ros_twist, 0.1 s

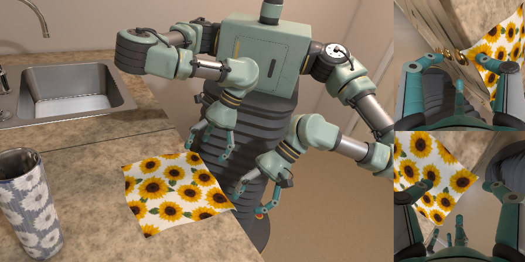R 342 -71 54, 25 -25 -94, -66 66 -35, 102, tips 0 -63 146, 48 28 147, -50 29 147. L 441 81 6, 41 -41 -82, 58 -58 57, 69, tips 0 43 147, 37 -21 147, -37 -21 147. Camera 947 63 547, -79 -22 -58, -33 94 10

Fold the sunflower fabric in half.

right_twist: {linear: {x: -0.059, y: -0.007, z: -0.151}, angular: {x: -0.37, y: -0.36, z: 0.00}}
right_gripper: {position: 0.084}
right_thumb: {thumb_x: 0.000, thumb_y: 0.025, thumb_z: 0.001}
right_index: {index_x: -0.028, index_y: -0.014, index_z: 0.001}
right_middle: {middle_x: 0.029, middle_y: -0.017, middle_z: 0.001}
left_twist: {linear: {x: 0.066, y: -0.067, z: -0.021}, angular: {x: 0.00, y: 0.00, z: 0.00}}
left_gripper: {position: 0.070}
left_thumb: {thumb_x: 0.000, thumb_y: 0.000, thumb_z: 0.000}
left_index: {index_x: 0.000, index_y: 0.000, index_z: 0.000}
left_middle: {middle_x: 0.000, middle_y: 0.000, middle_z: 0.000}
